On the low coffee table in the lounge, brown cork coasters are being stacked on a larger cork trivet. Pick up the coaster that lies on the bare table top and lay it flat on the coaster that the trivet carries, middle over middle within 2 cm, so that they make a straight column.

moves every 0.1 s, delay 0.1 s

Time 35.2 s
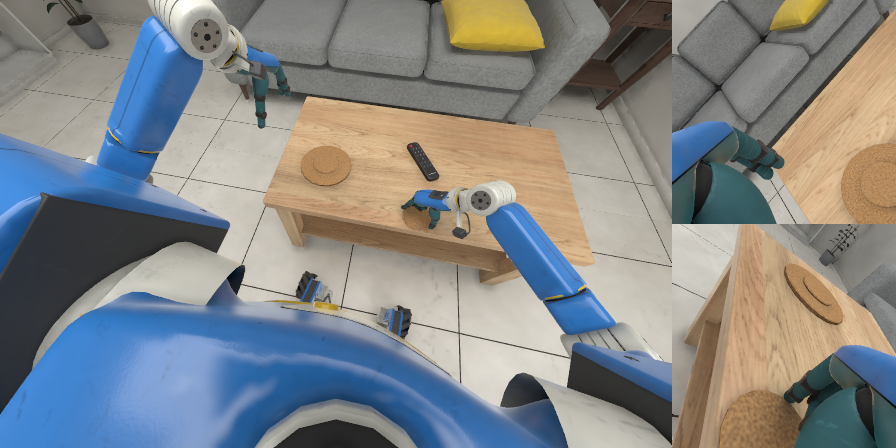C564 R563653333500600501427500569061t515495624i515597626m506544574e610604241 L466586368501600500466500406096t515512623i521394624m504394625e399586310

Rm500500497
Rt500505501i500499500m500500497
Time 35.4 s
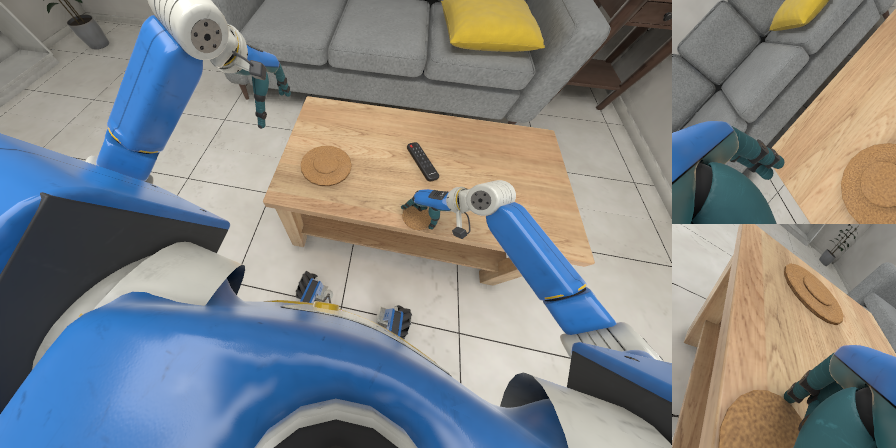C564 R563653333500600501427500569061t515495624i515597626m506544574e610604241 L466586368501600500466500406096t515512623i521394624m504394625e399586310

Rm500500497
hold
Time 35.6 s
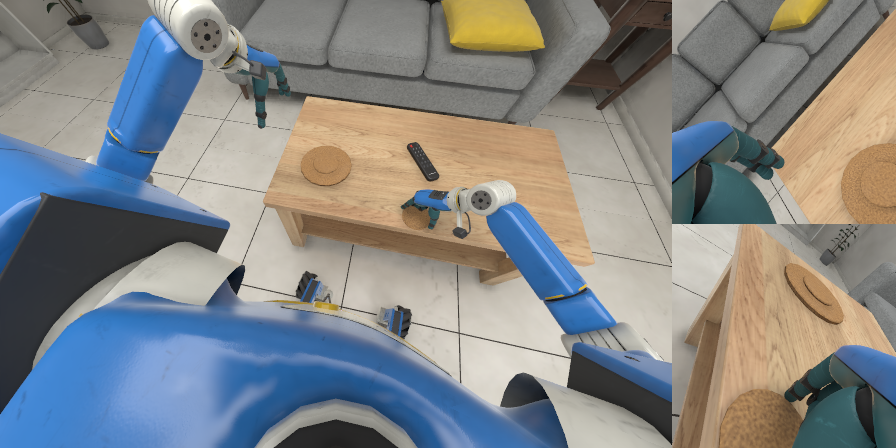C564 R563653333500600500427500569060t515496625i515598626m506544572e610604241 L466586368501600500466500406096t515512623i521394624m504394625e399586310

R500500500t500503500i500497501m500500497
hold
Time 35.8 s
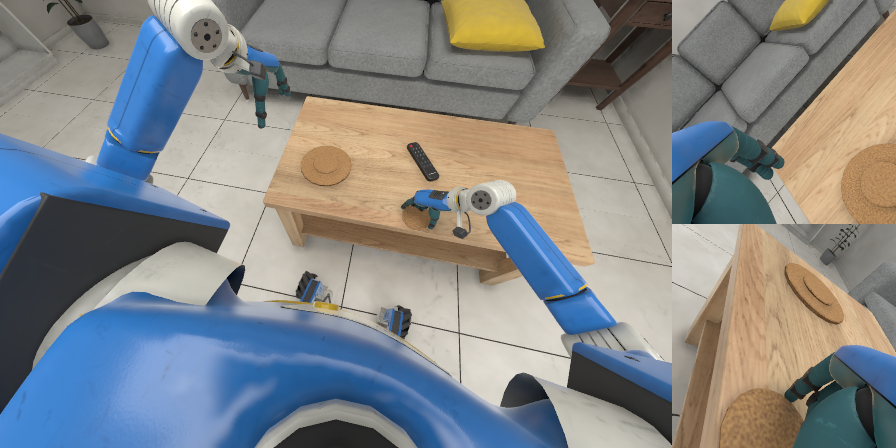C564 R563653333501600500427500569060t515496625i515598626m506544570e610604241 L466586368501600500466500406096t515512623i521394624m504394625e399586310

hold
hold
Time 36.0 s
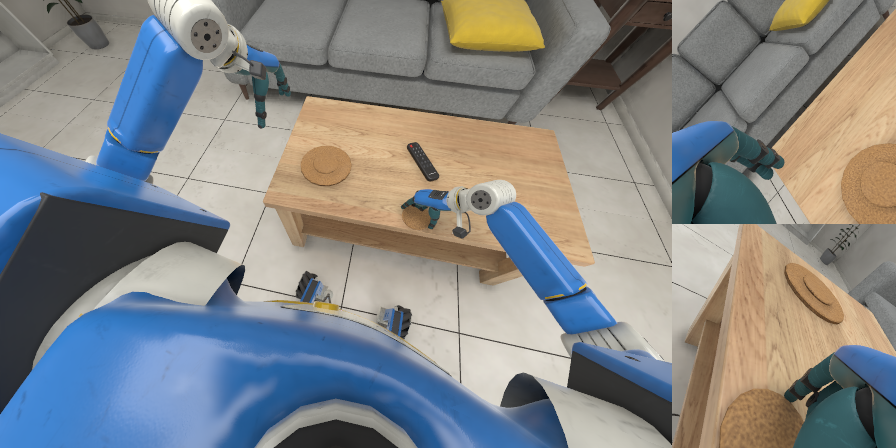C564 R563653333501600500427500569060t515497625i515598626m506544569e610604241 L466586368501600500466500406096t515512623i521394624m504394625e399586310

R500501499501500501500
R500502499
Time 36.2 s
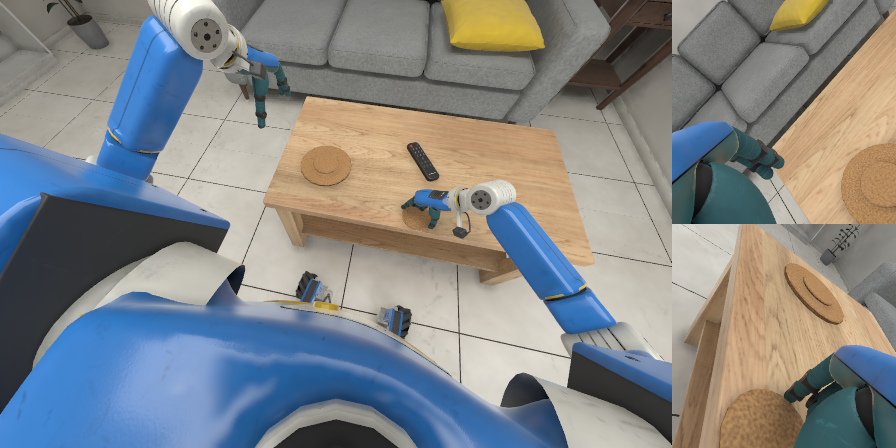C564 R563653333500600500427500569060t515496625i515597626m506544568e610604241 L466586368501600500466500406096t515512623i521394624m504394625e399586310

R501503499501500501500
R501504499
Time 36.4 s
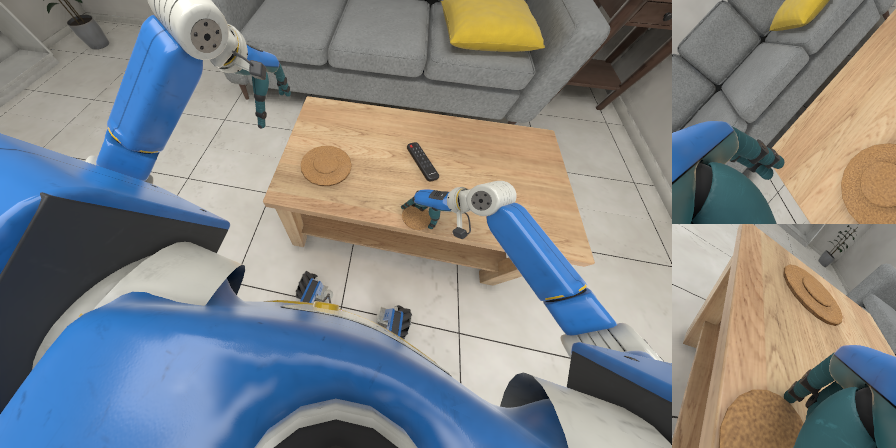C564 R563653333500600501427499568060t515496624i515597626m506544568e610604241 L466586368501600500466500406096t515512623i521394624m504394625e399586310

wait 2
R501501498
R501498498
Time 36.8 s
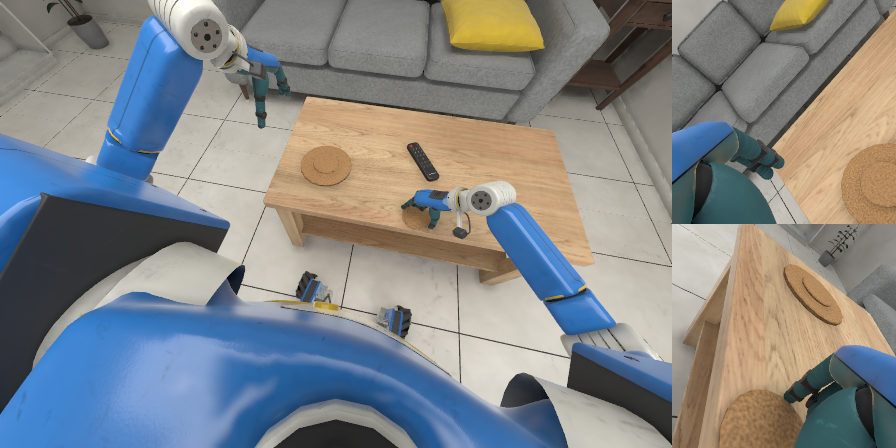C564 R562652331500600501427499568060t515496624i515597626m506544568e610603239 L464585365501600500466500406096t515512623i521394624m504394625e398585307

R501495499501501502500
R501491501
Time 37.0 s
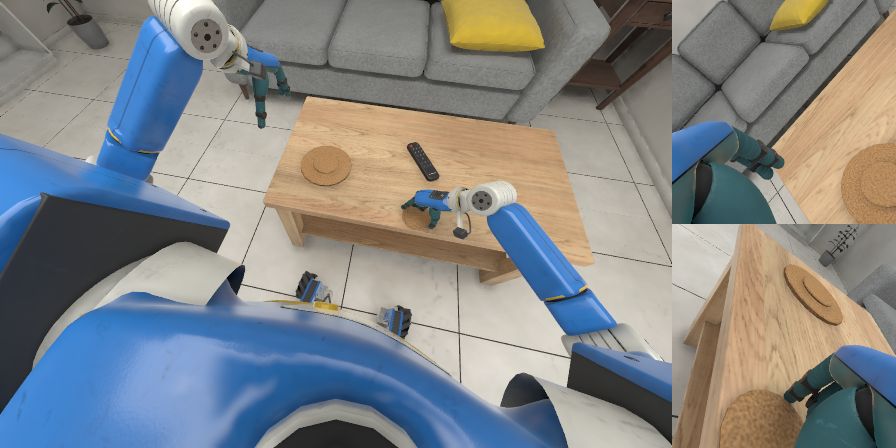C564 R562652331500600501427499568059t515496624i515597626m506544568e610603239 L464585365501600500466500406096t515512623i521394624m504394625e398585307

R500486502501502501500
R499481504500502500500
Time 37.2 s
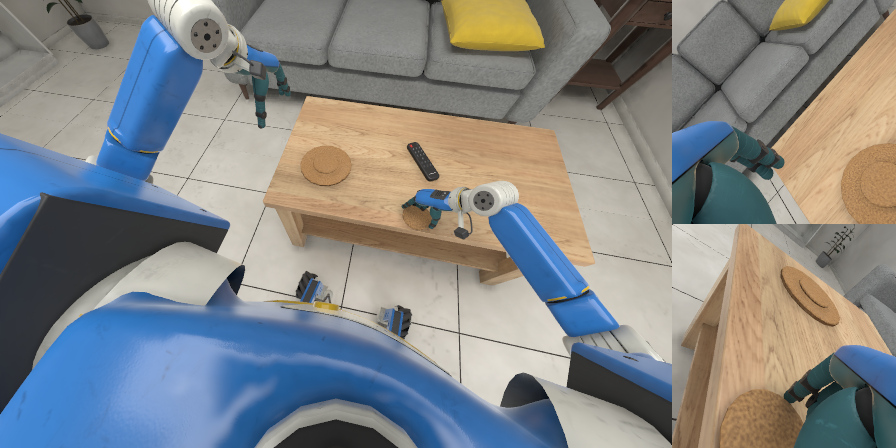C564 R563652333499600502428498569059t515496624i515597626m506544568e610604240 L466586368501600500466500406096t515512623i521394624m504394625e399586310

R498476508500503500500
R495472512500504500500
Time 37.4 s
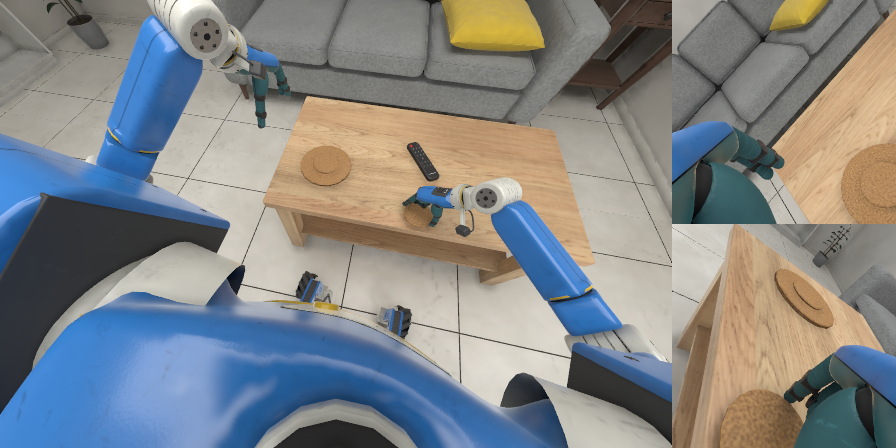C564 R563648334498600502429498570059t515496624i515597626m506544568e611603241 L466586368501600500466500406096t515512623i521394624m504394625e399586310

R488472517500505500500
R480473523500505500500
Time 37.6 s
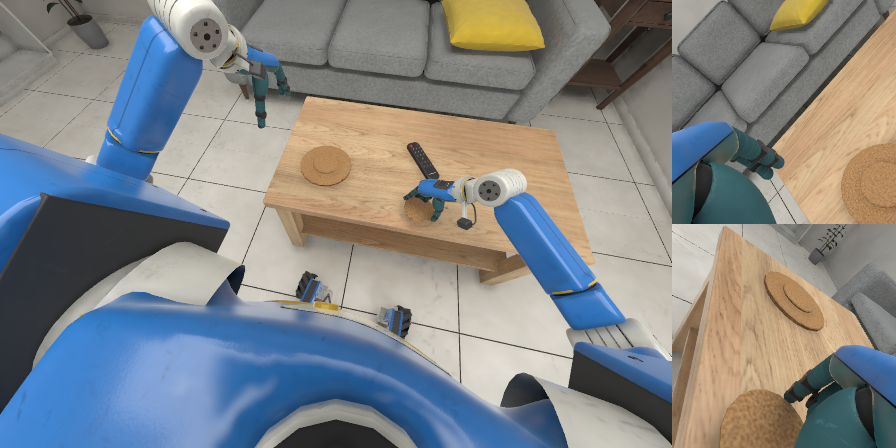C564 R562643336499600502431498572059t515496624i515597626m506544568e611602243 L466586368501600500466500406096t515512623i521394624m504394625e399586310

R473477528500506500500
R468481530501506500500
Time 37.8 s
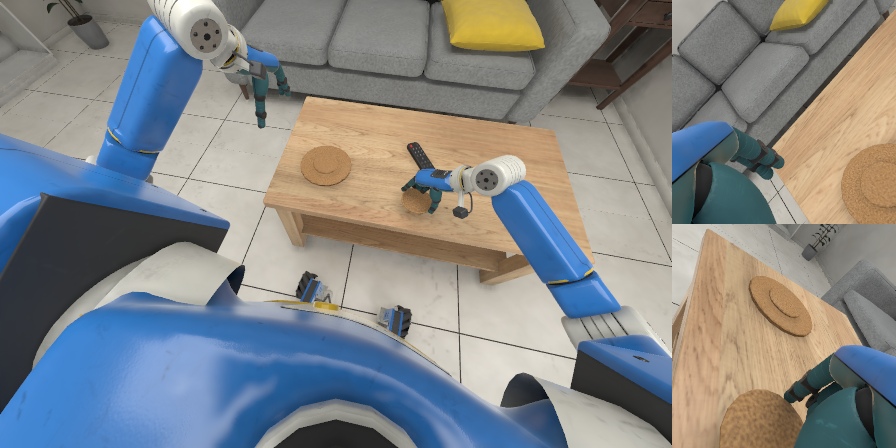C564 R558638341499600502433498575059t515496624i515597626m506544568e609601249 L465586368501600500466500406096t515512623i521394624m504394625e399586310

R464486529501507500500
R462491528500507500500
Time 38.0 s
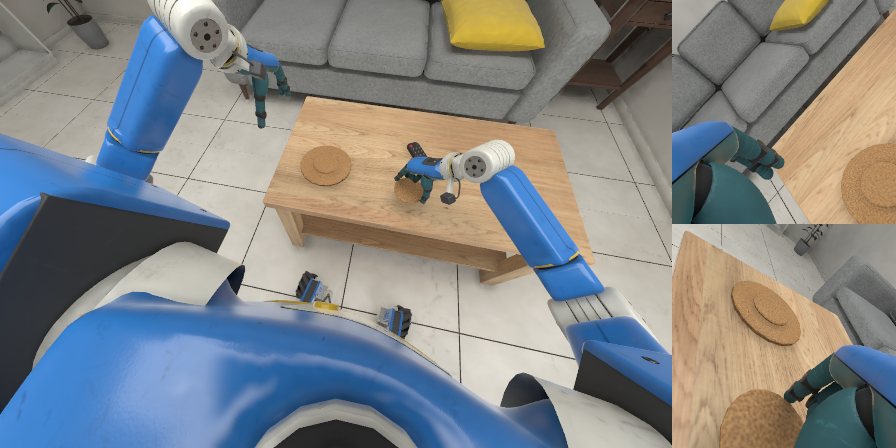C564 R552634347499600502437498577059t515496624i515597626m506544568e605601256 L465586368501600500466500406096t515512623i521394624m504394625e399586310

R458494528500507500500
R457495527501507500500
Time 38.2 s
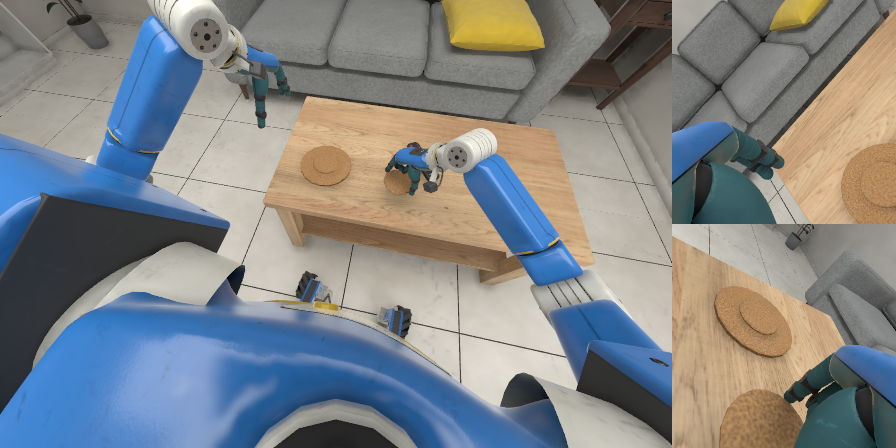C564 R544632353499600501441498581059t515496624i515597626m506544568e600601263 L466586368501600500466500406096t515512623i521394624m504394625e399586310

R457496526501506500500
R458496527501506500500
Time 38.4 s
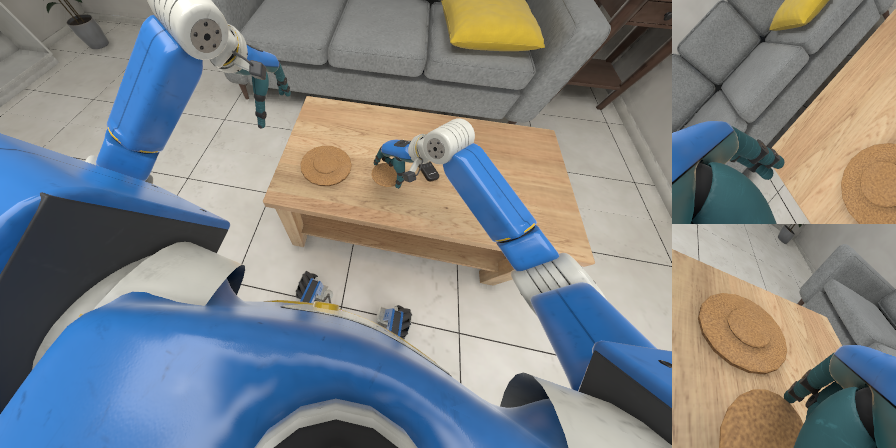C564 R536632359499600501445498583059t515496624i515597626m506544568e593600270 L466586368501600500466500406096t515512623i521394624m504394625e399586310

R458497527501507500500
R459498525501507500500e468485529
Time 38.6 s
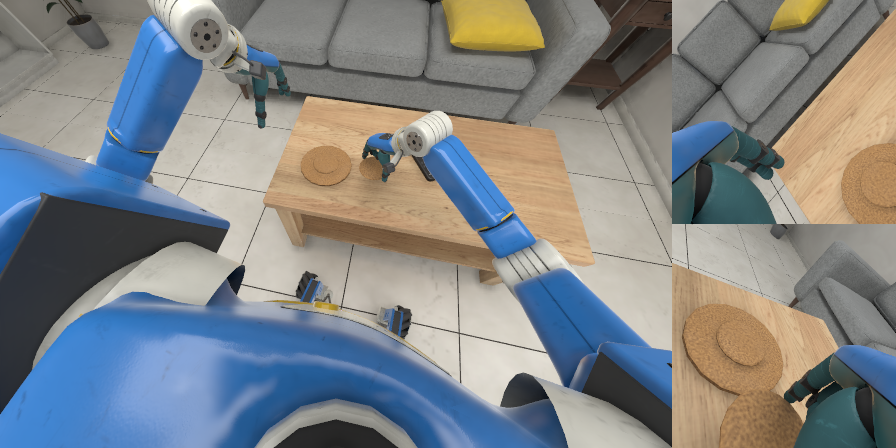C564 R527631364499600502448498586059t515496624i515597626m506544568e586599276 L466586368501600500466500406096t515512623i521394624m504394625e399586310

R458499525500507500500e468481528
R459498525501506500500
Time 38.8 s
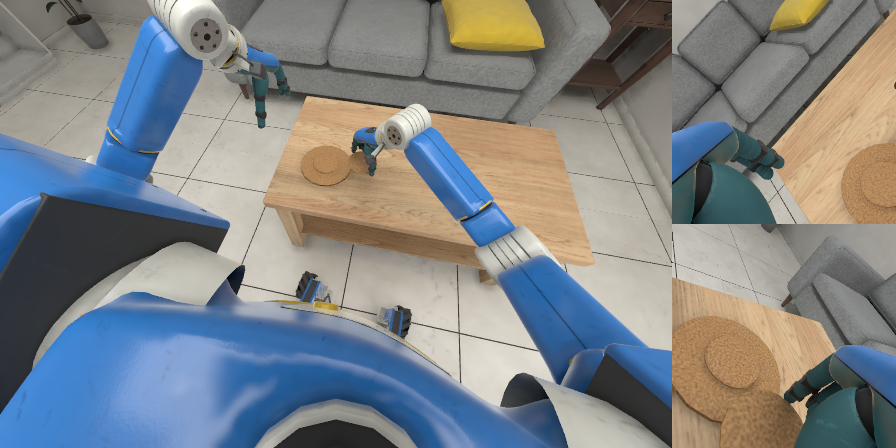C564 R517630367499600502452498588059t515497624i515597626m506544568e578596280 L464585365501600500466500406096t515512623i521394624m504394625e398585307

R462499523501506500500
R466498521501505500500
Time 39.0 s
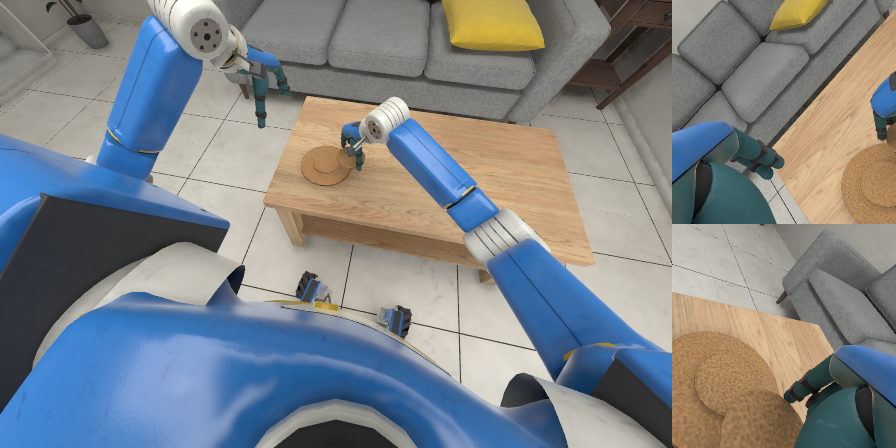C564 R509630372499600501456499590059t515497624i515597626m506544568e571592285 L464585365501600500466500406096t515512623i521394624m504394625e398585307

R472499517501505500500e470482515
R477499514501504500500e477480514
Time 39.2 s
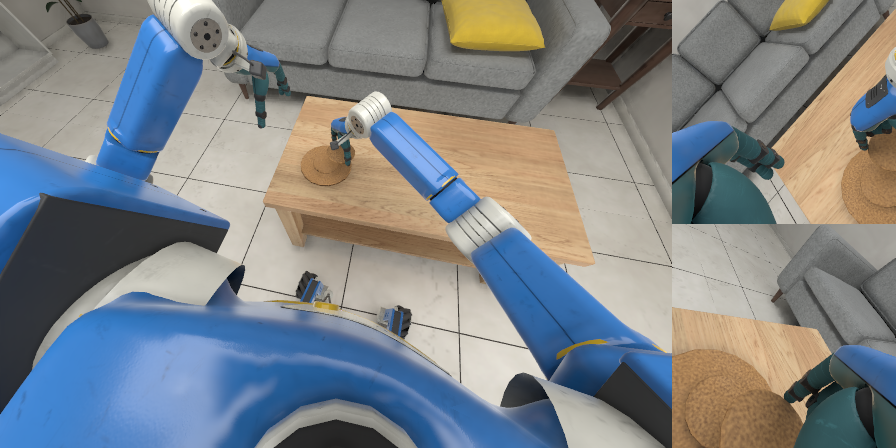C564 R501630377500600501460499591059t515497624i515597626m506544568e563589289 L464585365501600500466500406096t515512623i521394624m504394625e398585307

R484500510501503500500e483482511
R489499507e487488507
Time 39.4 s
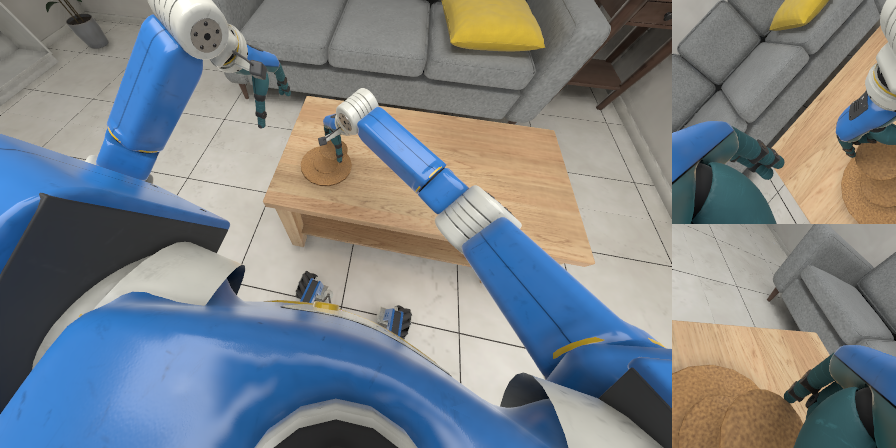C564 R496631380500600502463498593059t515497624i515597626m506544568e558585292 L464585365501600500466500406096t515512623i521394624m504394625e399585307

R495499503500501501500e493493503
L501499499
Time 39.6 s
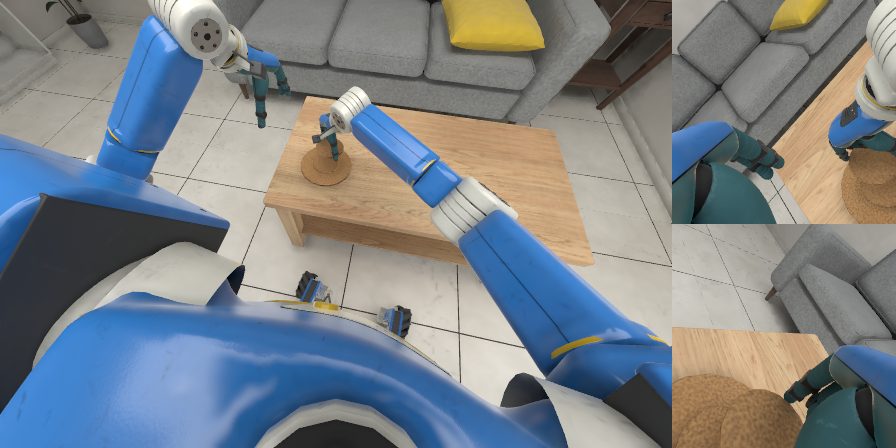C564 R494631382500600502464498593059t515497625i515597626m506544568e556582293 L465585364501600500466500406096t515512623i521394624m504394625e399585307

hold
hold
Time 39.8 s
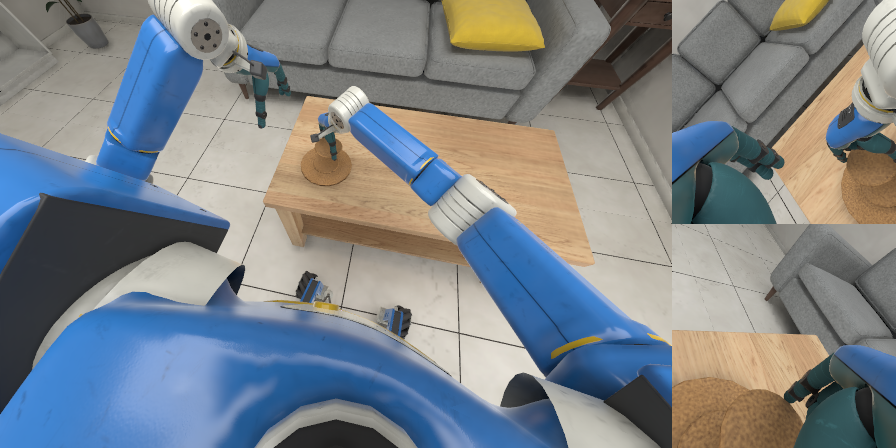C564 R493631382500600502464498593059t515497625i515597626m506544568e555581293 L465585365501600500466500406096t515512623i521394624m504394625e399585307

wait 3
R501497500
hold
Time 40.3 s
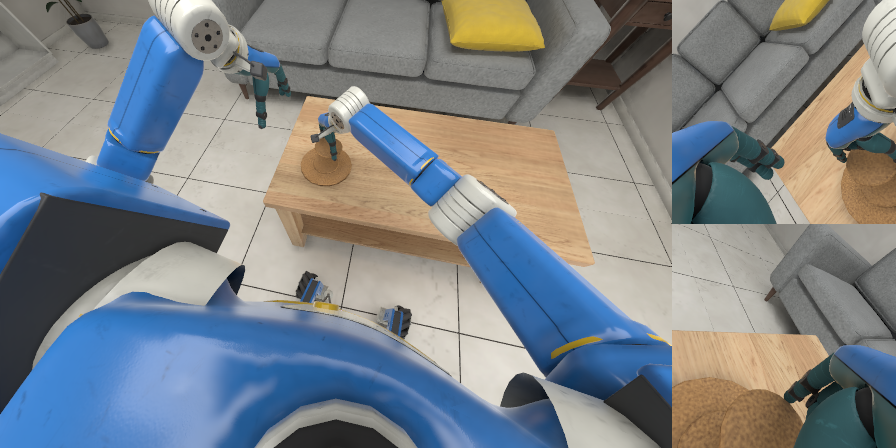C564 R493631382499600502464498593059t515497625i515597626m506544568e555581293 L465585365501600500466500406096t515512623i521394624m504394625e399585307

hold
hold
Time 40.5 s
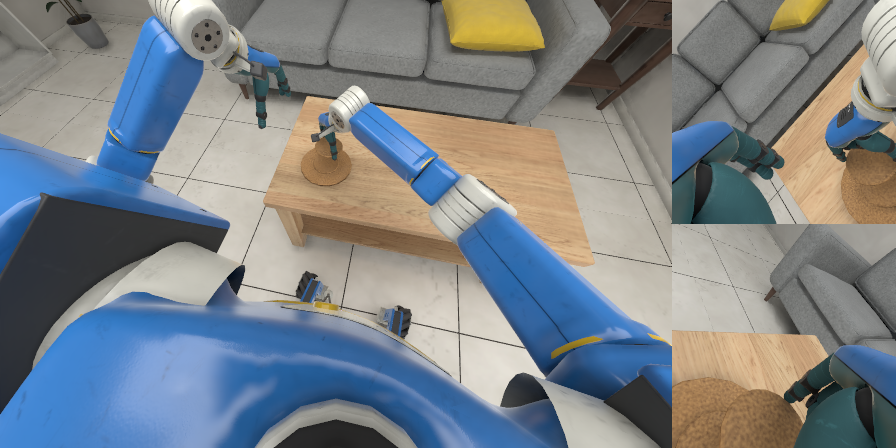C564 R493631382499600502464498593059t515497625i515597626m506544568e555581294 L465585365501600500466500406096t515512623i521394624m504394625e399585307

R497504498e498498501
R494511497e496496502
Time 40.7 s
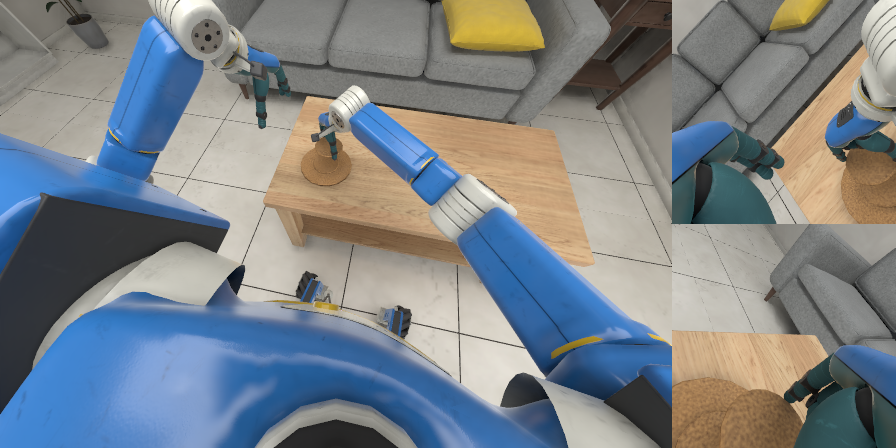C564 R493631382499600502464498593059t515497625i515597626m506544568e555581294 L465585365501600500466500406096t515512623i521394624m504394625e399585307

R493520497e494495503
R495526498e492495502
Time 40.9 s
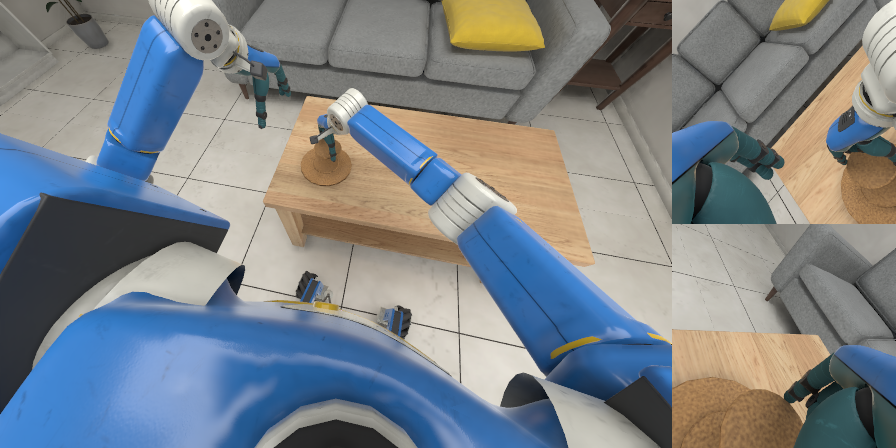C564 R492633382499600502464498593059t515497625i515597626m506544568e555580294 L465585365501600500466500406096t515512623i521394624m504394625e399585307

R498527499e491496502
R500523499e491497501
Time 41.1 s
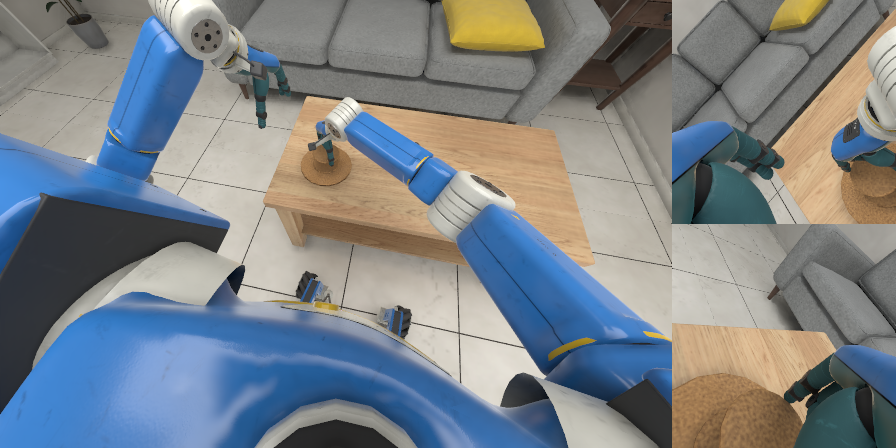C564 R491639382500600502464498593059t515497625i515597626m506544568e553579294 L465585365501600500466500406096t515512623i521394624m504394625e399585307

R500516499e492499500
R500510499e493499500
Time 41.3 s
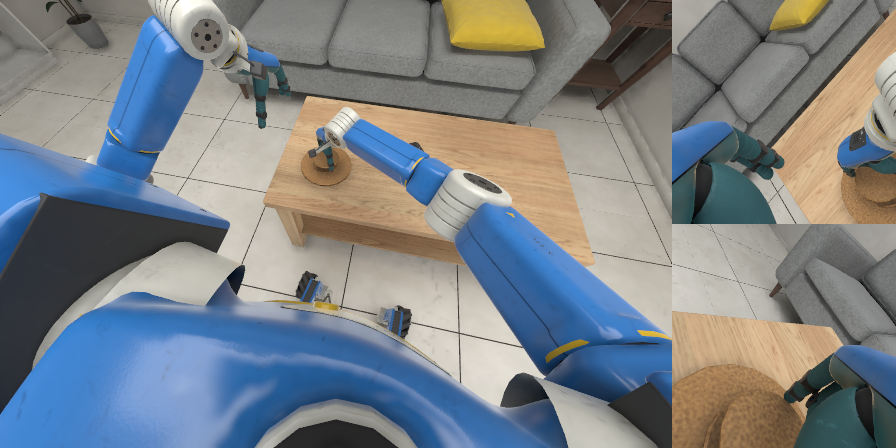C564 R491644382500600502464498593059t515497625i515597626m506544568e552579295 L465585365501600500466500406096t515512623i521394624m504394625e399585307

R500507498e495499501
R500504498e496498501
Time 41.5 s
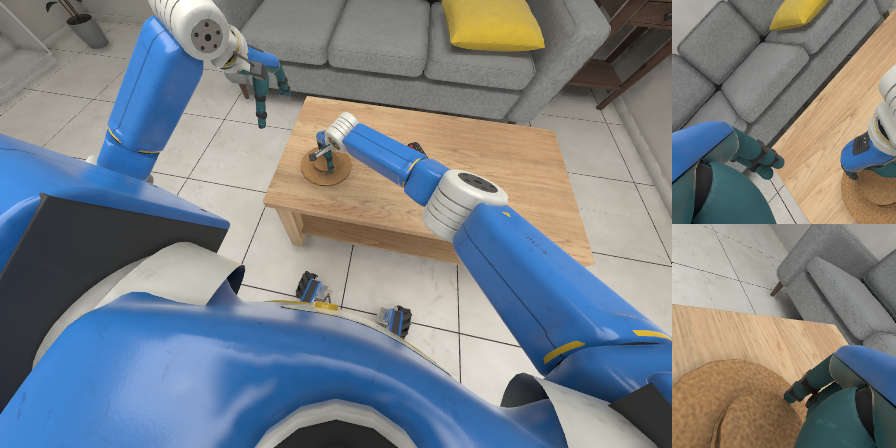C564 R491647382499600502464498593059t515497625i515597626m506544568e551579295 L465585365501600500466500406096t515512623i521394624m504394625e399585307

hold
hold
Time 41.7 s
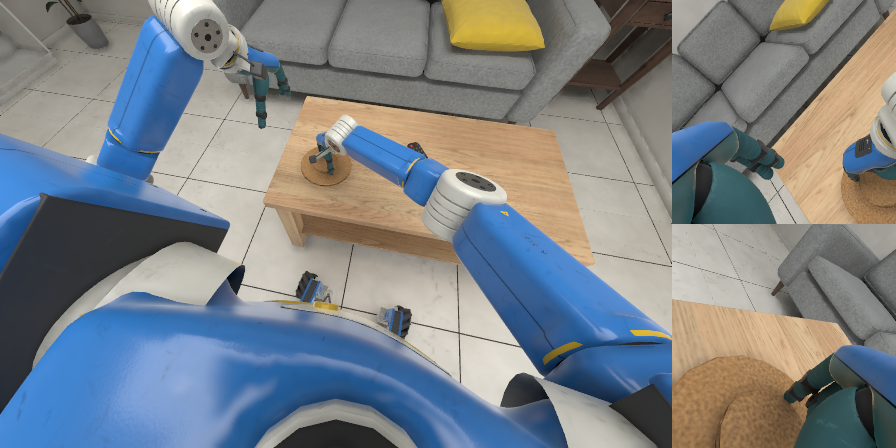C564 R490648382500600502464498593059t515497625i515597626m506544568e550578295 L465585364501600500466500406096t515512623i521394624m504394625e399585307

hold
hold
hold
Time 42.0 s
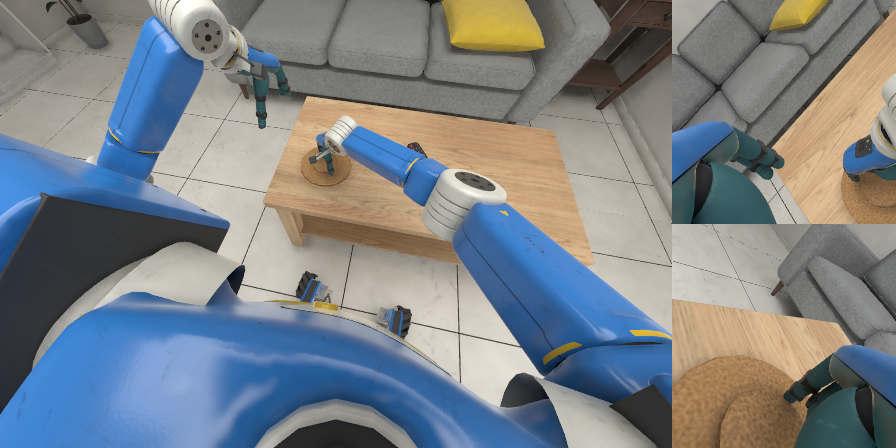C564 R490648382499600502464498593059t515497625i515597626m506544568e550578295 L465585365501600500466500406096t515512623i521394624m504394625e399585307

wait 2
Rt500501500i500499500
Rt500501500i500501500e499497502
R500498499t500498500i500502499
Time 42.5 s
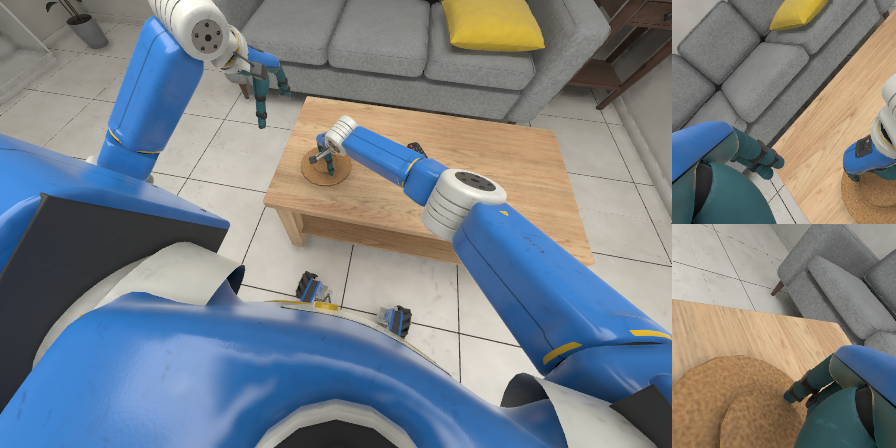C564 R490648382499600502464498593059t515496624i515597626m506544568e550578295 L465585365501600500466500406096t515512623i521394624m504394625e399585307

R500497499t500496500i500504499e499494503
R500495499t500492499i500505499m500500502e500493503
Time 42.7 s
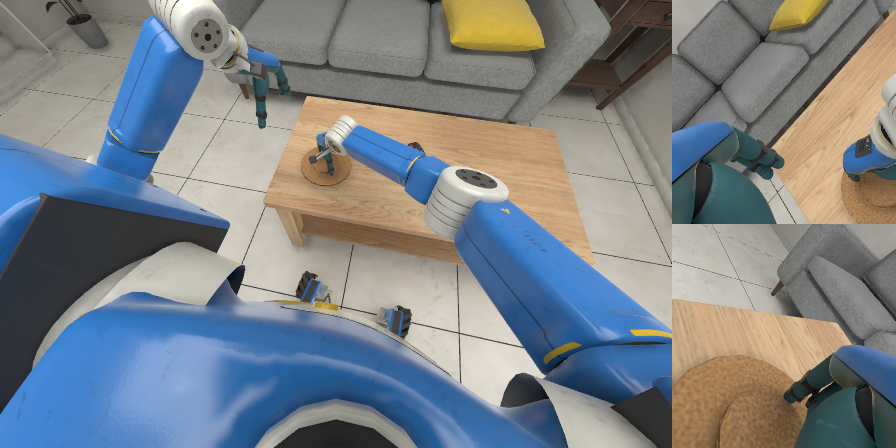C564 R490648382499600502464498593061t515495624i515597626m506544568e550577295 L465585365501600500466500406096t515512623i521394624m504394625e399585307

R501491499i500508498m500500504e503491504
R501484498m500500504e508488505
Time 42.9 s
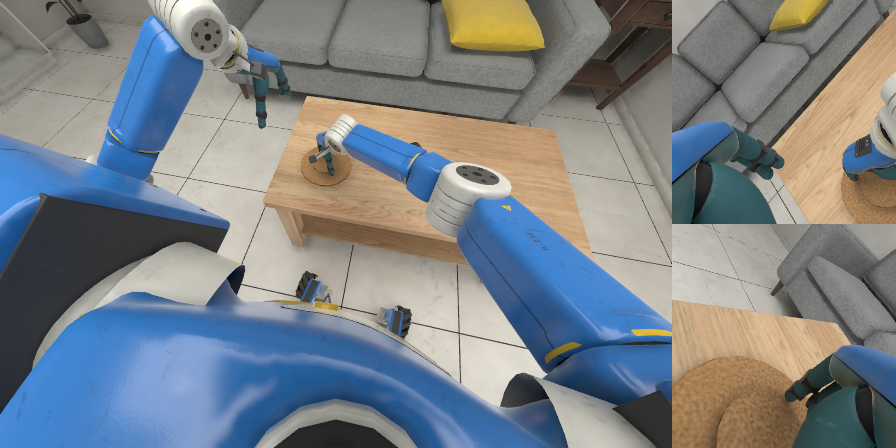C564 R490647382499600502464498593067t515490624i515600626m506544569e551576296 L465585365501600500466500406096t515512623i521394624m504394625e399585307

R502477496m500500504e513482507
R503468493i500502499e520480507
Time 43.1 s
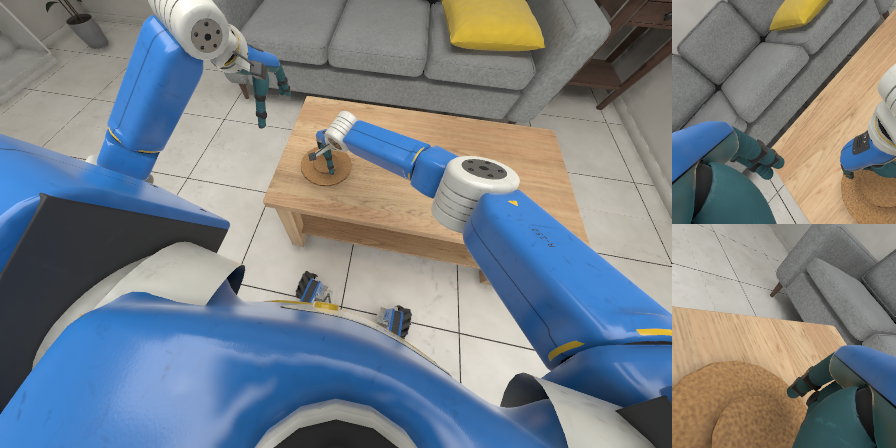C564 R491644381499600502464498593071t515488623i515604624m506544572e553574297 L465585365501600500466500406096t515512623i521394624m504394625e399585307

R504462489e524479507
R506457483
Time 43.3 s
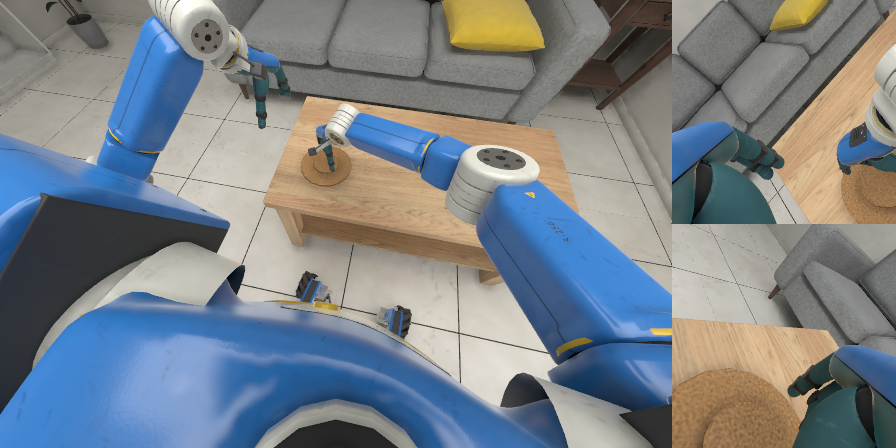C564 R491638380499600502464498593072t515488623i515605624m506544574e557570298 L465585364501600500466500406096t515512623i521394624m504394625e399585307

R509455477i500501500
R511459473500500500500
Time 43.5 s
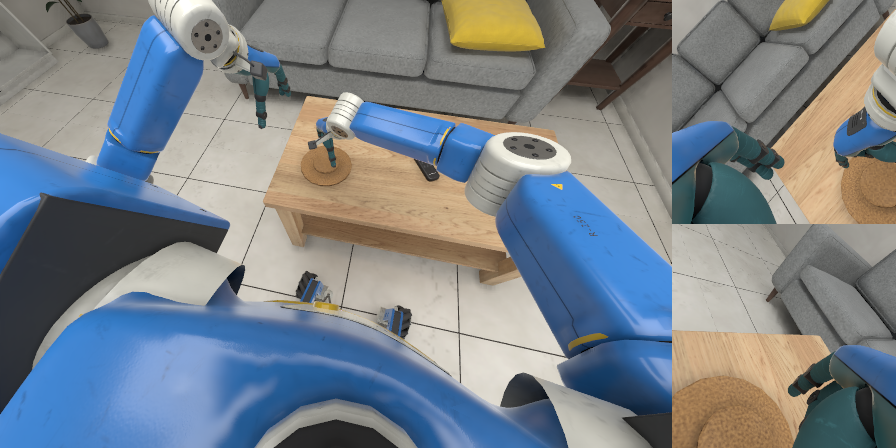C564 R492629376499600502464498593072t515488623i515605624m506544574e563565299 L465585364501600500466500406096t515512623i521394624m504394625e399585307

R510467473
R508476477
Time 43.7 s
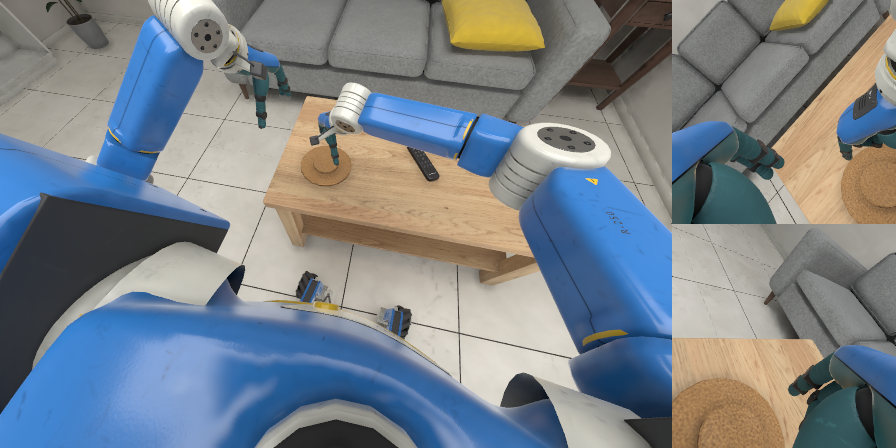C564 R495621371499600503464497593072t515488623i515606624m506544574e571561299 L465585365501600500466500406096t515512623i521394624m504394625e399585307

R506484483
R504492490
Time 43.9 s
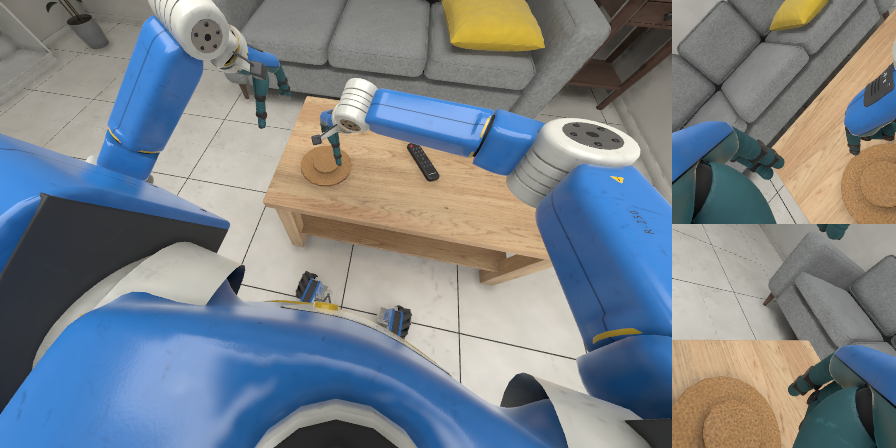C564 R496617367499600503464497593072t515488623i515606624m506544574e576559299 L465585365501600500466500406096t515512623i521394624m504394625e398585307

R502496496
hold
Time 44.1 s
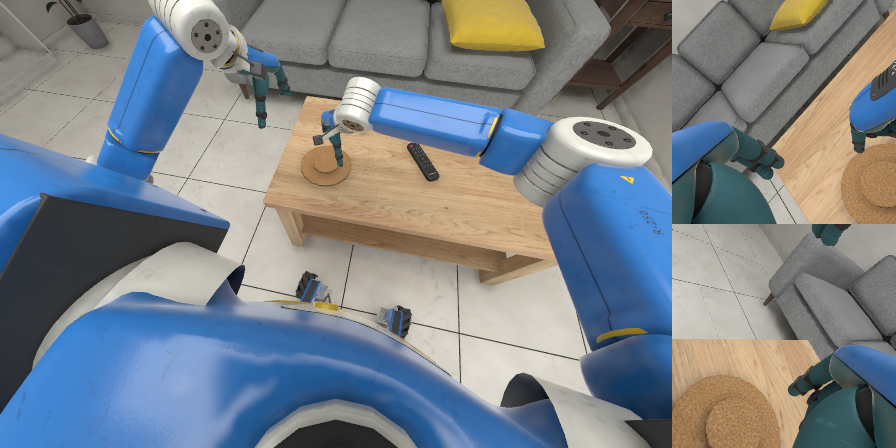C564 R497616365499600502464498593072t515488623i515606624m506544574e578558298 L465585365501600500466500406096t515512623i521394624m504394625e398585307

hold
hold
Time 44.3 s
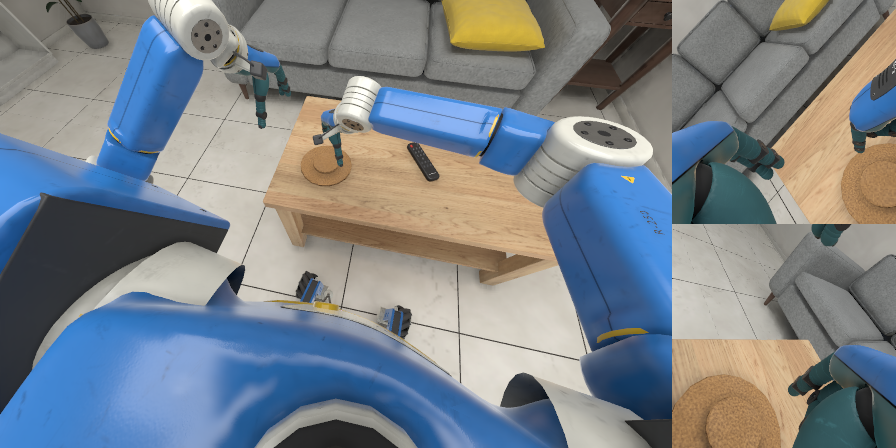C564 R497616365499600502464498593072t515488623i515606624m506544574e578558298 L465585365501600500466500406096t515512623i521394624m504394625e398585307

hold
hold
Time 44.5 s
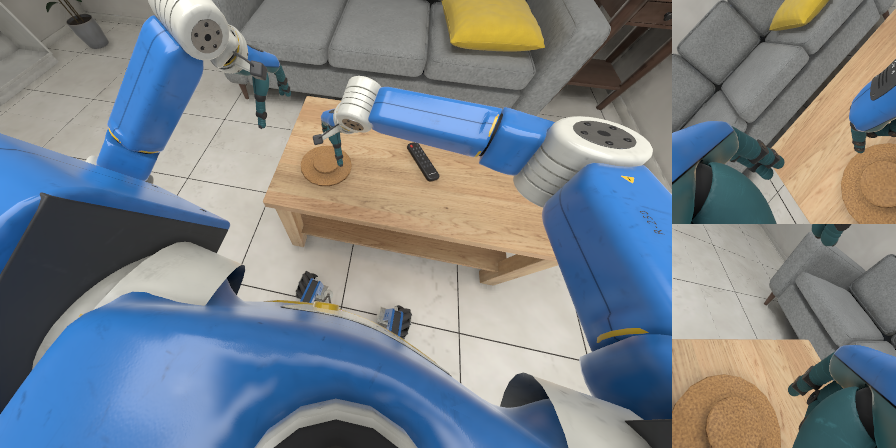C564 R497616365499600502464498593072t515488623i515606624m506544574e578558298 L465585365501600500466500406096t515512623i521394624m504394625e398585307

hold
hold
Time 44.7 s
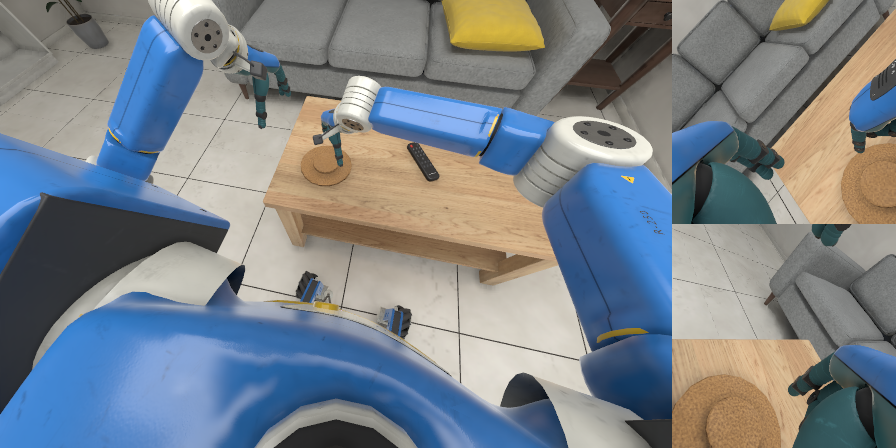C564 R497616365500600502464498593072t515488623i515606624m506544574e578558298 L465585365501600500466500406096t515512623i521394624m504394625e398585307

hold
hold
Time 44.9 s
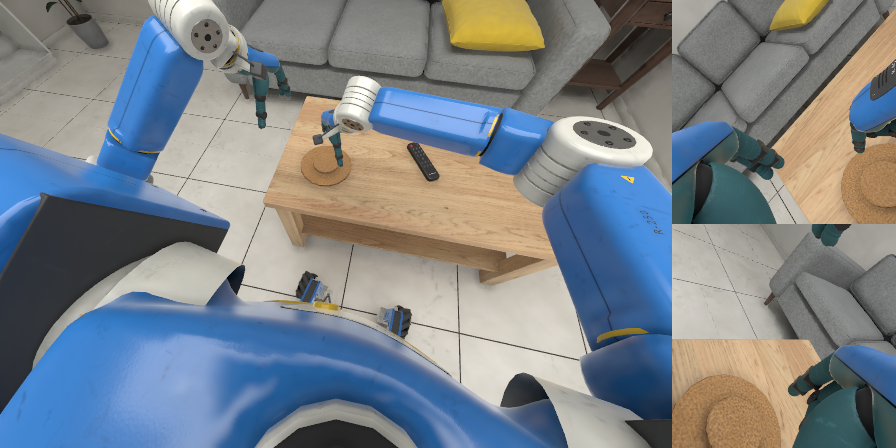C564 R497616365500600502464498593072t515488623i515606624m506544574e578558298 L465585365501600500466500406096t515512623i521394624m504394625e398585307

done
